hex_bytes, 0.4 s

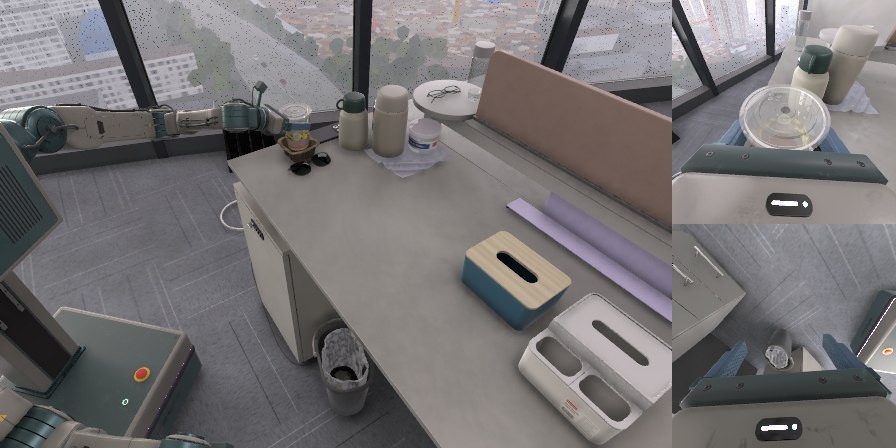R -182 820 205, 18 97 16, -98 17 7, 110. L -127 630 1110, 72 38 58, 63 0 -78, 84. Camera 1503, -1 69 72, 100 1 0

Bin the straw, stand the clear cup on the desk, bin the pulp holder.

8008008008008008000008D581879D80080080045D
